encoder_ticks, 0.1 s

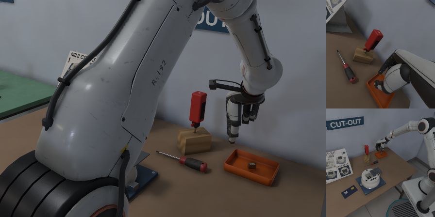R joints -11 36 91 38 31 -76, 728 217 140, 1 0 -100, 74 67 1, 12, tips 21 43 176, 22 90 178, 9 62 105, -14 57 93, -30 55 85. Torso joints 565. Base. Camera -40 -254 590, 64 66 -39, 73 -68 5
1926,2457,3088,2476,2396,1182,12,21,43,176,22,90,178,9,62,105,-14,57,93,-30,55,85,565,0,0,2048

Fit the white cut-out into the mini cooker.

1884,2383,3152,2429,2373,1290,12,21,43,176,22,90,178,9,62,105,-14,57,94,-30,56,85,565,0,0,2048
